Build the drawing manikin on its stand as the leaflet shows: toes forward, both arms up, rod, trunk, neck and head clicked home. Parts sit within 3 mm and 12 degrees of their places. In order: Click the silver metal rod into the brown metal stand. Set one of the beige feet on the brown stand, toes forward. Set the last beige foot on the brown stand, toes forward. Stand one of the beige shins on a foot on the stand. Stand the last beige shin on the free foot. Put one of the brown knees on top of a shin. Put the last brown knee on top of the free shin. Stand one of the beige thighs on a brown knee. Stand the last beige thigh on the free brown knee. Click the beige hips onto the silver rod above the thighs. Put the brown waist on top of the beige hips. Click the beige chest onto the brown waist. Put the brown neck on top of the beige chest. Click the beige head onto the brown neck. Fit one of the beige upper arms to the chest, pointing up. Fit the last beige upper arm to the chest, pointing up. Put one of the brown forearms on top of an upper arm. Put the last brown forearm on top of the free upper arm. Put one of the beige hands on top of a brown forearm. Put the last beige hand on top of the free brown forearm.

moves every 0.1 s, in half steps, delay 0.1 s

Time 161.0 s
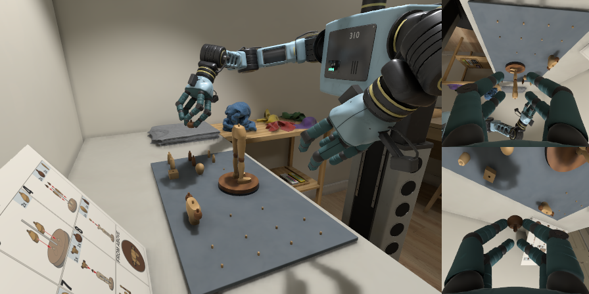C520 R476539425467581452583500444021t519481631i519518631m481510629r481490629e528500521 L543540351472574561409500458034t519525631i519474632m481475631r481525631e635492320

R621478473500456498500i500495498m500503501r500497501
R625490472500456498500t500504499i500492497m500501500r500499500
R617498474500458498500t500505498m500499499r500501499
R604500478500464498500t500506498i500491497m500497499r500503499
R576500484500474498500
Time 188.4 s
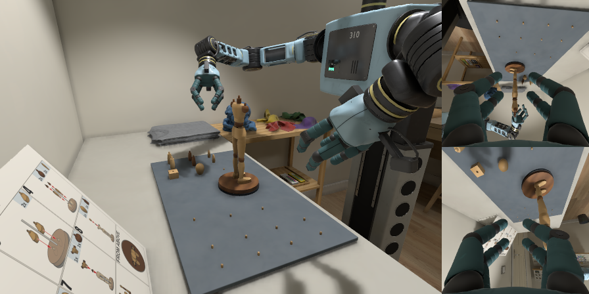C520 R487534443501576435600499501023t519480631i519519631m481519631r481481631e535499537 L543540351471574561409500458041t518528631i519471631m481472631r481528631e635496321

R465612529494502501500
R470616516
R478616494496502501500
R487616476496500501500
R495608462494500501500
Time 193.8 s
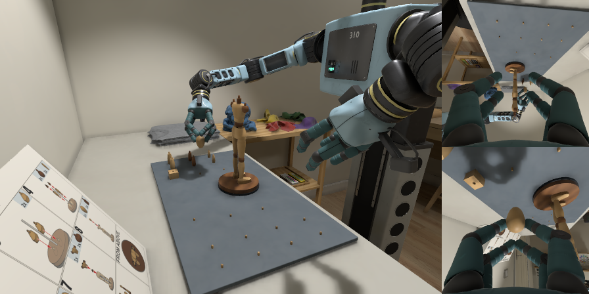C520 R481554436499572431600500500023t519481630i519520631m481506627r481494627e534510531 L543540351472574561409500458041t518528631i519471631m481472631r481528631e635496321

R544376473i500479492r500505498e489450504
R546376473t500513496i500480492m500495498r500504498e488446500
R549380470t500512496m500496498
R558384465r500503498
R571398456i500481493m500497498
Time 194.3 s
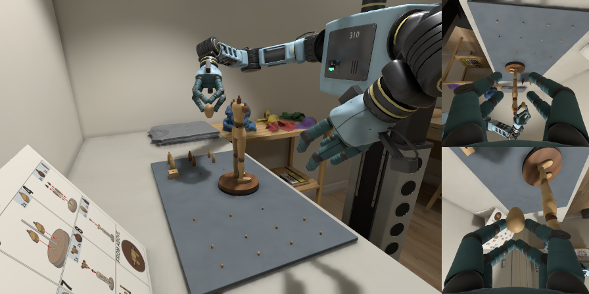C520 R490528430499572431600500500023t519481631i519520631m481506627r481494627e532499532 L543540351472574561409500458041t518528631i519471631m481472631r481528631e635496321

R584416448t500511496
R587438445m500497499r500503499
R584456448t500512496i500480492r500504498
R564474461t500513496i500479492m500495498r500505498
R537488479
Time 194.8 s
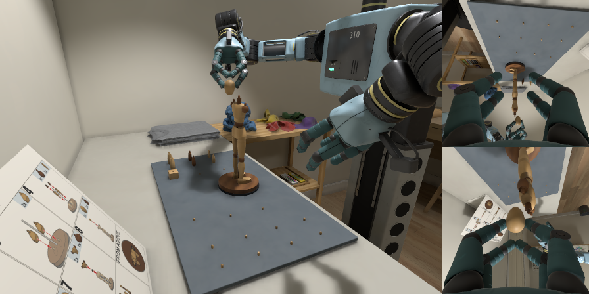C520 R506511419500572431600500500023t519481631i519520631m481506627r481493627e529491528 L543540350472574561409500458041t518528631i519471631m481472631r481528631e635496321

hold
hold
Rt500512496i500481492m500497498r500504498
hold
Rt500511497i500481493m500497499r500503499
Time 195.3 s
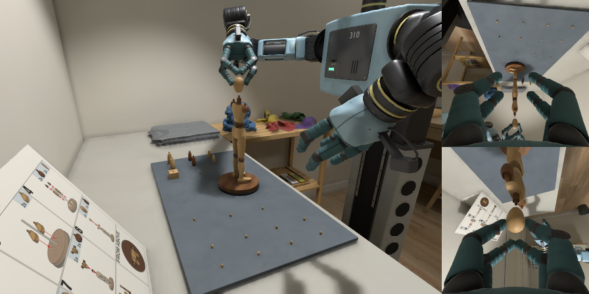C520 R511509416500572431600500500023t519481631i519520631m481506627r481494627e529490526 L543540351472574561409500458041t518528631i519471631m481472631r481528631e635496321

hold
R503498504
hold
R503500504
R503500504t500511496i500483494m500499499r500502499
Rt500510497i500484495r500501500
hold
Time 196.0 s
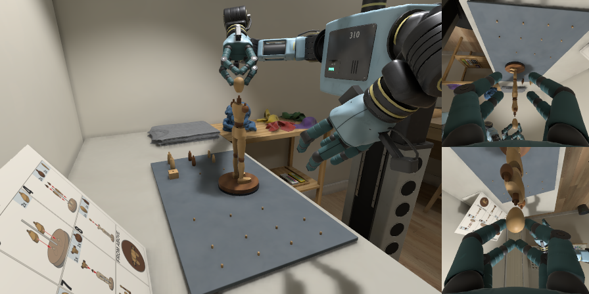C520 R511509417500572430600500500023t519481631i519520631m481507627r481493627e529490526 L543540351472574561409500458041t518528631i519471631m481472631r481528631e635496321

Rm500499500
hold
R503504504500500502500r500501499
R505508503
R505514503
R503516504500500502500
R503516504
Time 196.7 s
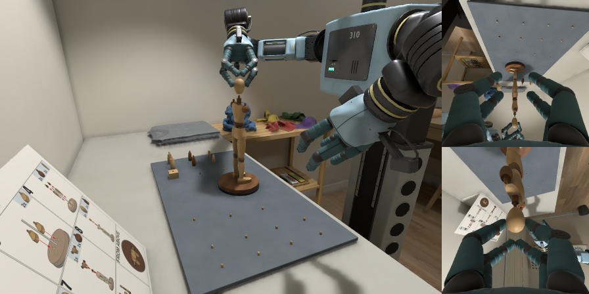C520 R511511417500572431600501500024t519481631i519520631m481507627r481493627e529491527 L543540350472574561409500458041t518528631i519471631m481472631r481528631e635496321

R503514504
R502512502
R500514502
R500514502
hold
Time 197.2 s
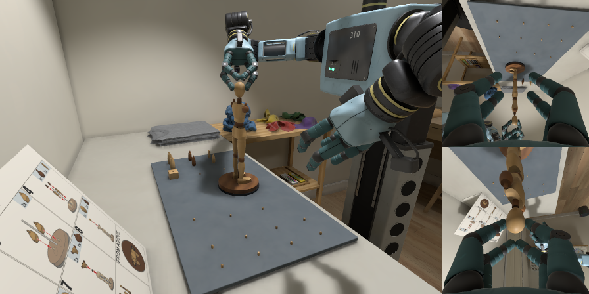C520 R511513417499572431600502500024t518481631i519520631m481507627r481493627e529492527 L543540351471574561409500458041t518528631i519471631m481472631r481528631e635496321

hold
R502506502
hold
hold
R502498502
R503494504
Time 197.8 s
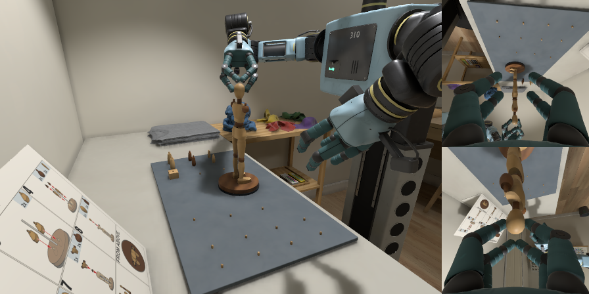C520 R511514417499572431600502500024t518481631i519520631m481507627r481493627e529492527 L543540351472574561409500458041t518528631i519471631m481472631r481528631e635496321

hold
R503494504
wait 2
Rt500505499i500492498m500499500r500501500
Rt499500500i500501500m500499500r500499500
Rt500498500i500502500m500502500r500498500
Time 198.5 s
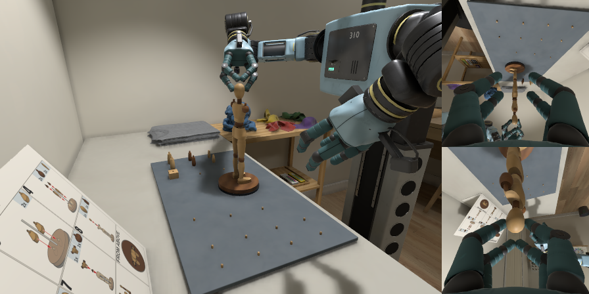C520 R511514417499572431600501500024t519480631i519520631m481507627r481493627e529492527 L543540350472574561409500458041t518528631i519471631m481472631r481528631e635497321

Rt500496500i500504500m500505500r500496500
Rt500491500i500509500m500515502r500487502
Ri500506500m500516503r500485503
Rt500496500m500514503r500486503
Rm500509502r500491502
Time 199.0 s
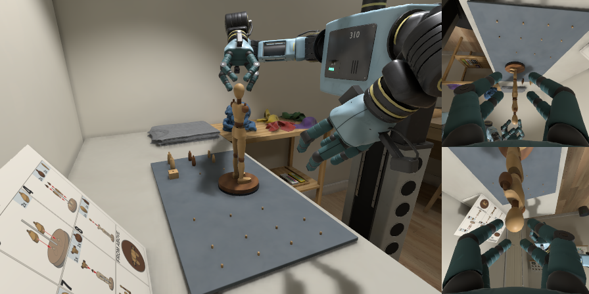C520 R511513417499572431600501500040t518472632i519528632m481518629r481482629e529492527 L543540350472574561409500458041t518528631i519471631m481472631r481528631e635496321

Rr500494501
Rm500503500
Rm500502500
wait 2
R499492527502506500500
R496488552504512499500
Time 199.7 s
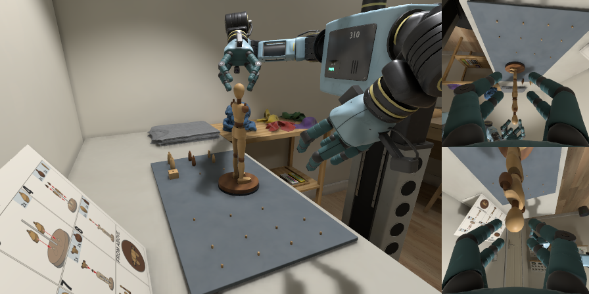C520 R511513417499572431600501500041t518471632i519528632m481528631r481473631e529492527 L543540350472574561409500458041t518528631i519471631m481472631r481528631e635496321

R485494580508520499500
R475510596512528498500
R459532597514532497500
R448552591514534497500
R440566581514534497500
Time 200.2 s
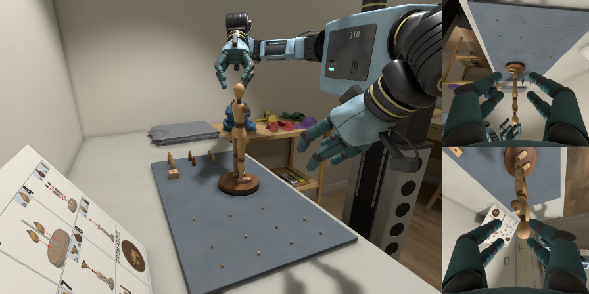C520 R507514432490576436599501485041t518471632i519528632m481528631r481473631e535491538 L543540351471574561409500458041t518528631i519471631m481472631r481528631e635496321

R437574575513534495500
R436576571513534495500
R436578571513534495500
R433580566513534495500e508512509
R428582558513536493500e497512494
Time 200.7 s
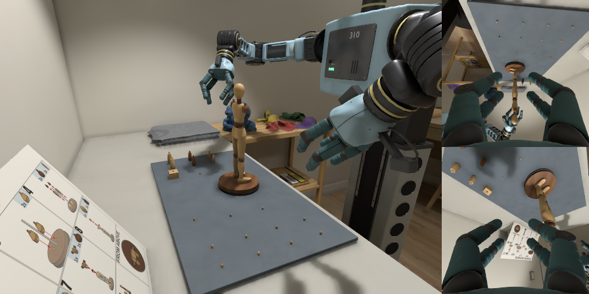C520 R493530448478582447592500461041t518471632i519528632m481528631r481473631e540494545 L543540351472574561409500458041t518528631i519471631m481472631r481528631e635496321

R423584547513536493500e489516484
R420584538513536493500e480518471
R415586526511534494500e471520457
R414586520511534494500
R414588516511534492500
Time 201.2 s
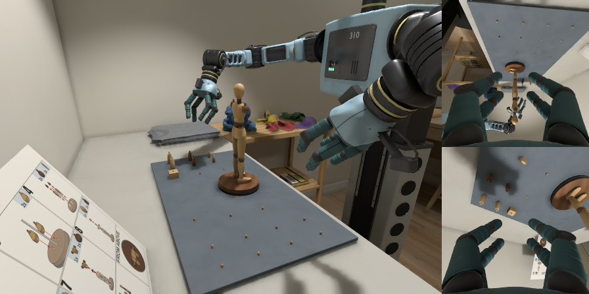C520 R476548459471588461579499439041t518471632i519529632m481528631r481473631e537497542 L543540351472574561409500458041t518528631i519471631m481472631r481528631e635497321

R413586514511536492500
R413588514511536492500
R413586514509536492500
R417582514509534492500
R427572512507530493500
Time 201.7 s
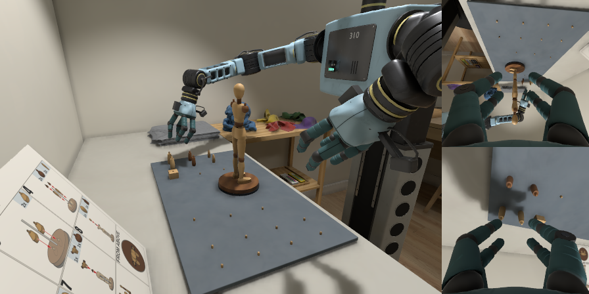C520 R457567462470592476562499421041t518471632i519529632m481528631r481473631e530503526 L543540351471574561409500458041t518528631i519471631m481472631r481528631e635497321

R452548507506520497500
hold
R494504501
R500498502500502502500
R500498502
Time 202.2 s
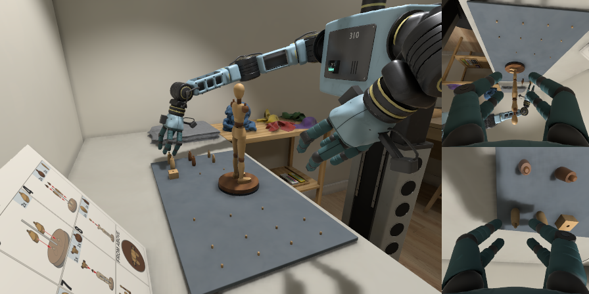C520 R447577464471594483550500414041t518471632i519529632m481528631r481473631e527507512 L543540350472574561409500458041t518528631i519471631m481472631r481528631e635497321

hold
hold
R498518498
R493538495
R491548494
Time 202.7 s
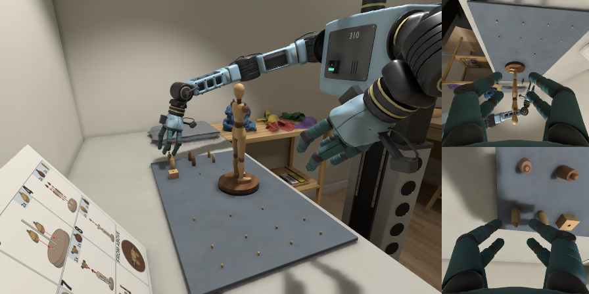C520 R447578464471594483550500413041t518471632i519529632m481528631r481473631e527508511 L543540351472574561409500458041t518528631i519471631m481472631r481528631e635497321

R491542494
R495526497
hold
hold
hold
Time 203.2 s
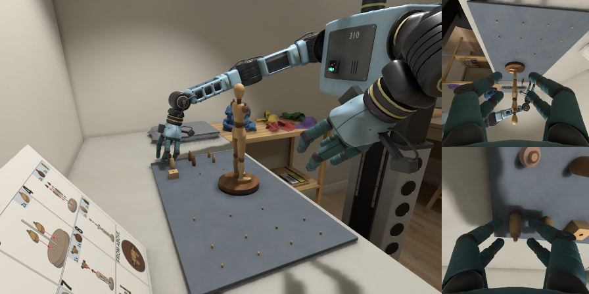C520 R444586463471594483550500413041t518471632i519529632m481528631r481473631e528511502 L543540350472574561409500458041t518528631i519471631m481472631r481528631e635497321

hold
hold
Rt500513499i500487499m500488500r500511500
hold
R505498503t500513499i500487499m500488500r500512500
Rt500502499i500496499m500497499r500503499
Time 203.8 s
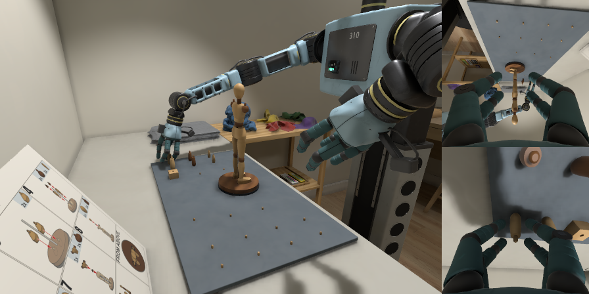C520 R445586463471594483550500413024t518481631i519521631m481520631r481479631e528511502 L543540350472574561409500458041t518528631i519471631m481472631r481528631e635497321

Rt500503499i500495498m500495498r500505498
Rt500503499i500495499r500504499
hold
Rm500498500
hold
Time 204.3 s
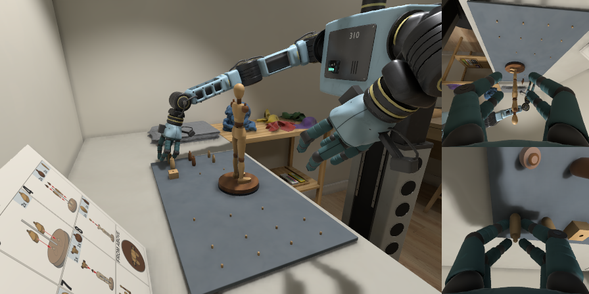C520 R445586463471594483550500413014t518485630i519515631m481513629r481487630e528511503 L543540350472574561409500458041t518528631i519471631m481472631r481528631e635497321

hold
R502484502
R502466500500496500500
R506436491498490500500
R512414477498484500500
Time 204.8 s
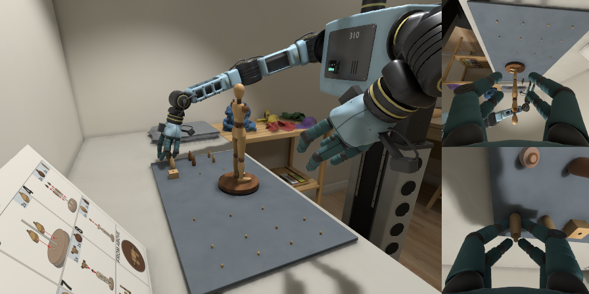C520 R445584463471594483550500414014t518485630i519515631m481512630r481488630e528510504 L543540350472574561409500458041t518528631i519471631m481472631r481528631e635497321

R518402454500480500500
R526404432500476500500
R530412413500474500500
R534420402500474500500
R536424398500474498500
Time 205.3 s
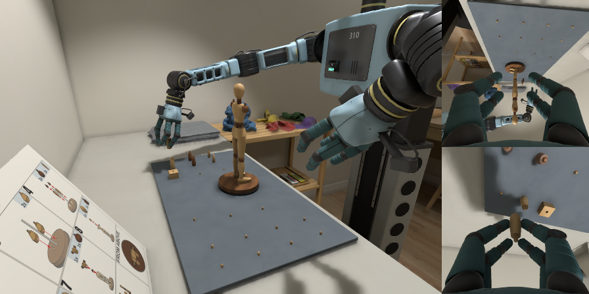C520 R448565452473594479562500422014t518485630i519515631m481512630r481488630e526503507 L543540351472574561409500458041t518528631i519471631m481472631r481528631e635497321

R535426396500474498500
R536428398500474500500
R538428397498474500500
R540426401498474500500
R547426406498476500500
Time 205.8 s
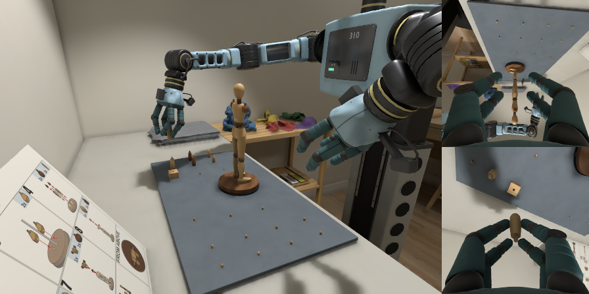C520 R455549429478594474576500435014t518485630i519515631m481512630r481488630e525496495 L543540350472574561409500458041t518528631i519471631m481472631r481528631e635497321

R562426417498476500500
R578428430500476500500
R596432449500474500500
R607434465500474500500
R614438478500474498500
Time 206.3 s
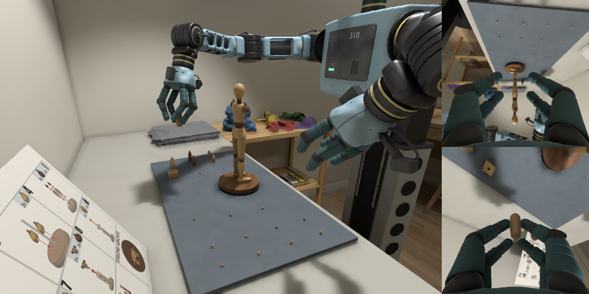C520 R469534411482594470587500450014t518485630i519515631m481512630r481488630e526489488 L543540350472574561409500458041t518528631i519471631m481472631r481528631e635497321

R617438484500474498500
R617440486500474498500
R619440486500474498500i500495498
R620444488500474498500
R618450490500474498500
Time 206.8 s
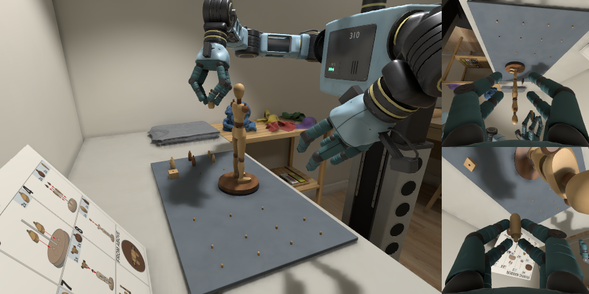C520 R493521406488594467594501467014t518485630i519515631m481512630r481488630e525484495 L543540351472574561409500458041t518528631i519471631m481472631r481528631e635497321

R602472503500478498500
R580498513499482496500
R548508515499488496500
R523508512
hold
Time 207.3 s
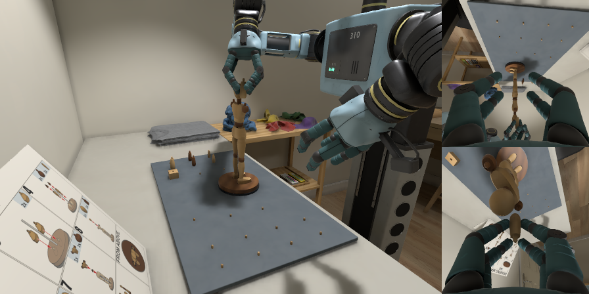C520 R513516406493594466598500482014t518485630i519515631m481512630r481488630e524483499 L543540350472574561409500458041t518528631i519471631m481472631r481528631e635497321

hold
hold
hold
R502504502
R502508502
R502514502
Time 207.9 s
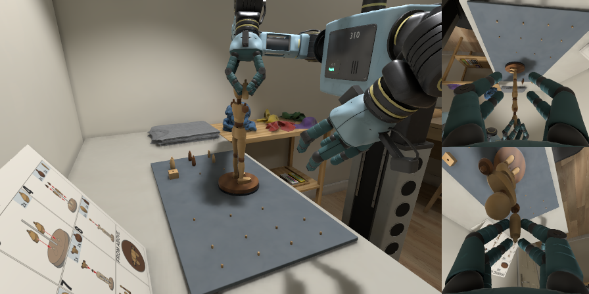C520 R514517406495594466599499483014t518485630i519515631m481512630r481488630e524484499 L543540350472574561409500458041t518528631i519471631m481472631r481528631e635497321

R502516502
R503518504
R503516504
hold
hold
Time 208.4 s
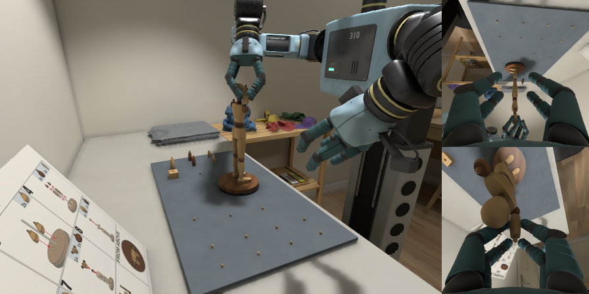C520 R514520406495594466599499483014t518485630i519515631m481512630r481488630e524485499 L543540350472574561409500458041t518528631i519471631m481472631r481528631e635497321

hold
hold
Rt500501500i500498499
Rt500501500i500501500
Rt500498500i500502500m500502500r500498500
Rt500496500i500504500m500505500r500495500
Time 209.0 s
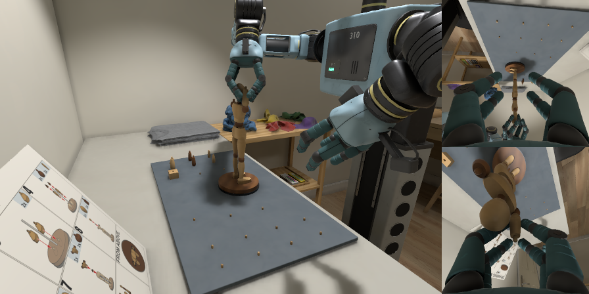C520 R514521406495594466599499483015t518485631i519516631m481512630r481488630e524485499 L543540350472574561409500458041t518528631i519471631m481472631r481528631e635497321

Rt500495500i500504500
Rt500497500m500505501r500495501
Rt500498500i500502500m500504501r500496501
Rm500504501r500496501
Ri500501500
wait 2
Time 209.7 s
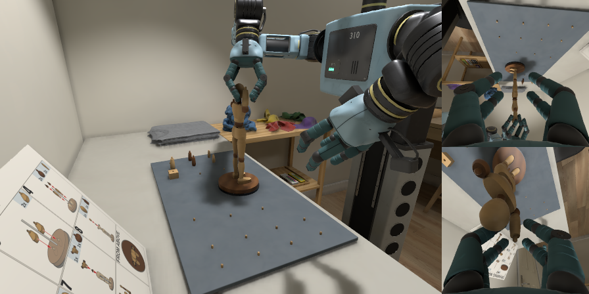C520 R514521406495594466599499483025t518479631i519521631m481520631r481480631e524485499 L543540350472574561409500458041t518528631i519471631m481472631r481528631e635497321

R500476490m500501500
R495452474496502503500r500499500
R486424460491502504500
R475414456484504503500
R448446475480504504500
R423492502478506504500
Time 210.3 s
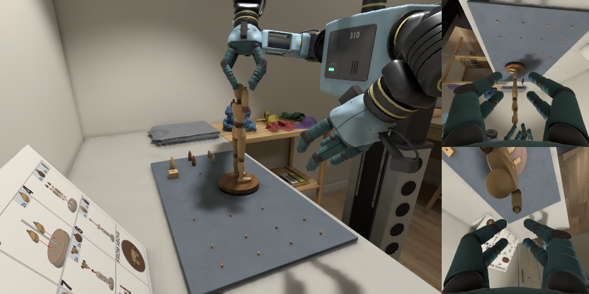C520 R512510400493592462598500482026t518479631i519521631m481521631r481479631e525481494 L543540350472574561409500458041t518528631i519471631m481472631r481528631e635497321

R406538530479506506500
R405562546477506506500
R408574552479506506500
R412578553479506506500
R415580555479506506500
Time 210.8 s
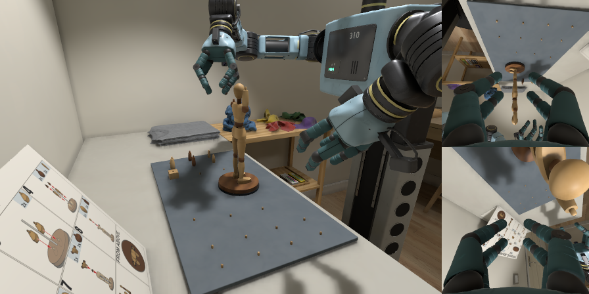C520 R493516404489585449598500478026t518479631i519521631m481521631r481479631e524488502 L543540351472574561409500458041t518528631i519471631m481472631r481528631e635497321

R417580556479506506500
R422582562479506506500
R428584569479506506500
R437586575481508506500
R446588581481508506500
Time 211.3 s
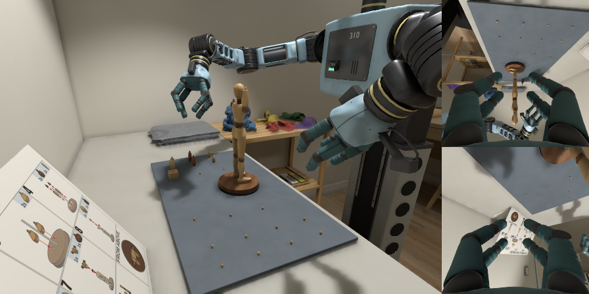C520 R475533415484576437597500474026t518479631i519521631m481521631r481479631e526501514 L543540350472574561409500458041t518528631i519471631m481472631r481528631e635497321

R453588586481506508500
R458588587479506508500
R458590587479506508500
R458590587479506508500
R458590587481506508500
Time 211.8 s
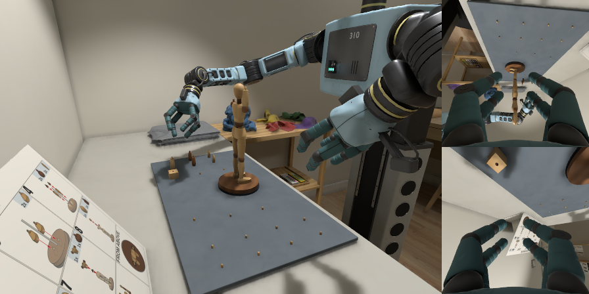C520 R464552433477565427596500470026t518479631i519521631m481521631r481479631e533514525 L543540351471574561409500458041t518528631i519471631m481472631r481528631e635497321

R458588587481506508500
R461584583481508508500
R465576574483506505500
R479554551489504504500
hold
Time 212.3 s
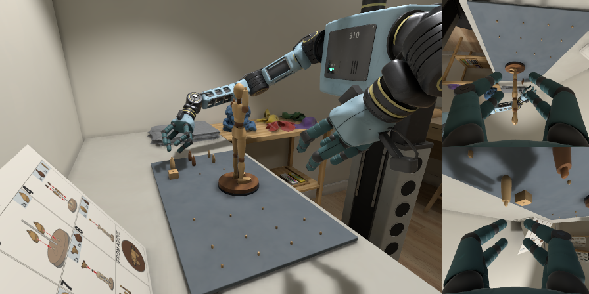C520 R455570450472552420594500467026t518479631i519521631m481521631r481479631e539525525 L543540351472574561409500458041t518528631i519471631m481472631r481528631e635497321

R500508508
hold
hold
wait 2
R500496500
hold
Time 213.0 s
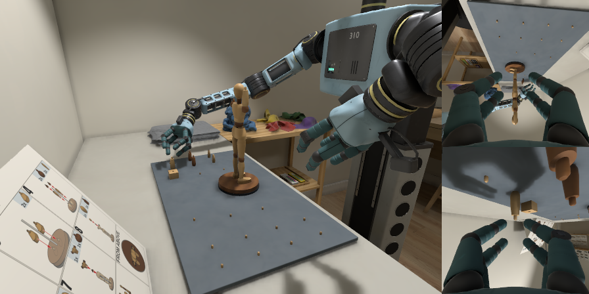C520 R454574453470550419594500466026t518479631i519521631m481521631r481479631e540526524 L543540351472574561409500458041t518528631i519471631m481472631r481528631e635497321

hold
hold
R499518496
R496538491
R497548486
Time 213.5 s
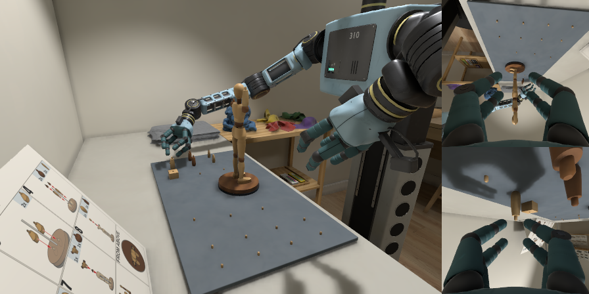C520 R453575453471550419594500466026t518479631i519521631m481521631r481479631e539526523 L543540351472574561409500458041t518528631i519471631m481472631r481528631e635497321

R498544488
R500528492
R502512498500502500500
hold
hold
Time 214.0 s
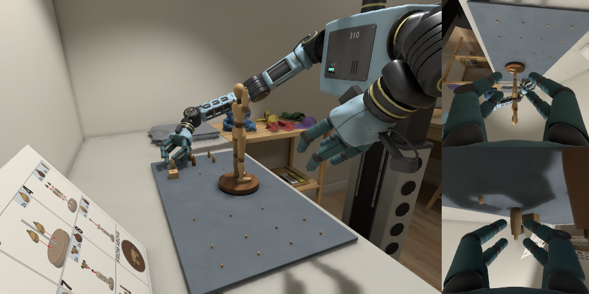C520 R453582451470550419594500466026t518479631i519521631m481521631r481479631e538528516 L543540351472574561409500458041t518528631i519471631m481472631r481528631e635497321

hold
Rt500504500i500495500m500496500r500504500
hold
Rt500504500r500504500
R503498504t500504500i500495500m500496500r500504500
Rt500504500i500495500m500496500r500504500
